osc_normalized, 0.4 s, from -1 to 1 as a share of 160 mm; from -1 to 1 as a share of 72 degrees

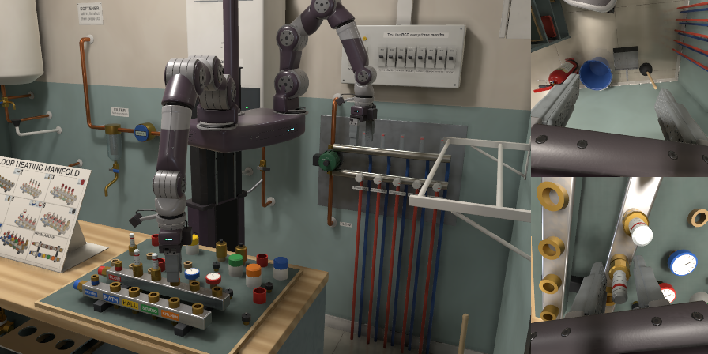R 301 -575 953, 0 1 -100, -68 74 1, 35. L 324 256 1153, 0 0 -100, 0 100 0, 94. Base. Camera 1166 -1248 1505, -62 73 -28, 76 65 0

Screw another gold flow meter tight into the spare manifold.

[-0.002, 0.007, -0.004, 0.003, -0.001, 0.636, 0.25, 0.000, 0.000, 0.000, 0.000, 0.000, 0.000, -1.00, 0.000, 0.000, 0.000]
